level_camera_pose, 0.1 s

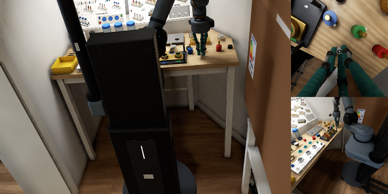R 203 778 1381, 1 100 0, 35 0 94, 17. Base. Camera 1632, -9 60 79, 99 15 0
R551694595501600500535500594017 B500500500

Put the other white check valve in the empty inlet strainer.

R550690595501600500535500594010
